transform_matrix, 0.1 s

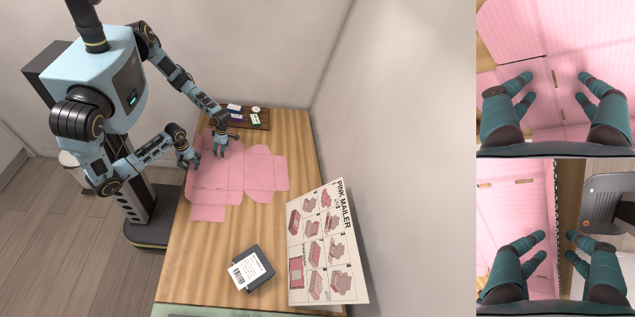R 274 -14 50, 21 0 -98, -98 0 -21, 30, tips 19 -23 131, 19 23 131, -19 23 131, -19 -23 131. L 402 131 17, 0 0 -100, -18 -98 0, 66, tips 19 41 131, 19 -41 131, -19 -40 131, -19 41 131. Base. Camera 481 -644 950, 1 61 -79, 100 6 6
right matrix: -0.005 -0.978 0.209 0.274 -1.000 0.004 -0.004 -0.014 0.003 -0.209 -0.978 0.050; gripper: 0.030; thumb: 0.019 -0.023 0.131; index: 0.019 0.023 0.131; middle: -0.019 0.023 0.131; ring: -0.019 -0.023 0.131
left matrix: 0.985 -0.175 0.001 0.402 -0.175 -0.985 -0.002 0.131 0.001 0.002 -1.000 0.017; gripper: 0.066; thumb: 0.019 0.041 0.131; index: 0.019 -0.041 0.131; middle: -0.019 -0.040 0.131; ring: -0.019 0.041 0.131
base: 0.000 0.000 0.000

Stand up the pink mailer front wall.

right matrix: -0.005 -0.978 0.208 0.276 -1.000 0.004 -0.004 -0.012 0.003 -0.208 -0.978 0.049; gripper: 0.029
left matrix: 0.983 -0.181 -0.004 0.401 -0.181 -0.983 -0.004 0.132 -0.003 0.004 -1.000 0.009; gripper: 0.063; thumb: 0.018 0.041 0.131; index: 0.019 -0.038 0.131; middle: -0.019 -0.042 0.131; ring: -0.019 0.037 0.131
